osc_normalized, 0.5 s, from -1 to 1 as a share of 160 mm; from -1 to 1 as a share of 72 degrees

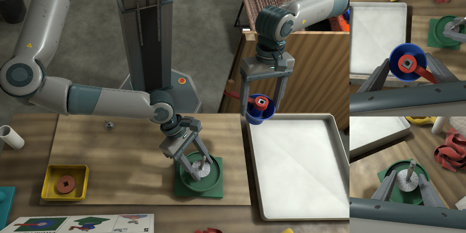R 708 -63 102, 52 34 -78, 54 -84 0, 57. L 632 138 233, 35 -5 -93, -15 -99 0, 90. Base. Camera 953 -262 958, -45 19 -87, 34 94 2

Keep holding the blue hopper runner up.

[-0.029, -0.023, 0.037, 0.000, 0.002, 0.000, -0.21, 0.000, 0.000, 0.000, 0.000, 0.000, 0.000, -0.24, 0.000, 0.000, 0.000]
